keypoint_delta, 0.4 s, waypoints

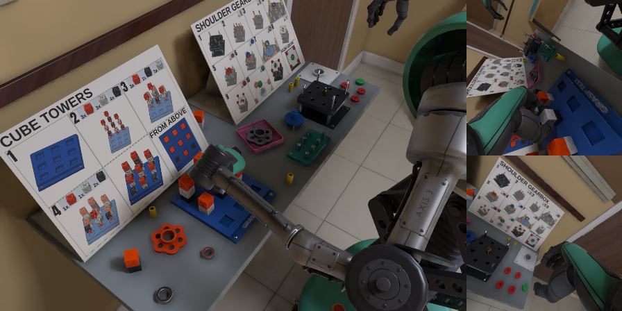R 415 485 987, -7 100 7, -74 -10 66, 40, tips 15 19 124, 21 74 125, 4 74 125, -12 75 122, -27 77 109. L -20 668 570, -29 93 22, -58 1 -82, 11, tips 15 -29 124, 15 -65 125, 6 -45 62, -10 -43 56, -22 -41 51. Camera 1519, 1 71 70, 100 -1 0

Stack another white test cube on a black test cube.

R500500500503501497496500503t500500500i500500500m500500500r500500500l500500500 L500499500497499496503499504t500504500i501496500m500500500r500500500l500500500
